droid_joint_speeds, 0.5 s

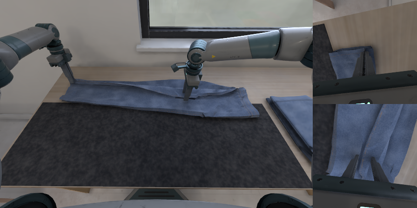R joints 98 33 -111 103 -91 71 -20, 609 -157 32, 5 0 -100, 100 0 5, 42. L joints 88 39 -99 43 97 -92 -87, 718 502 36, -17 0 -99, 99 0 -17, 3. Torso joints 639. Base. Head 0 52. Camera 132 1 557, 62 0 -79, 0 -100 0

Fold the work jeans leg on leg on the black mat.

[-0.03, 0.00, -0.01, -0.02, -0.03, -0.02, 0.00, 0.67, 0.00, 0.00, 0.00, 0.00, 0.00, 0.00, 0.00, 0.96, 0.000, 0.000, 0.000, 0.000, 0.00, 0.00]
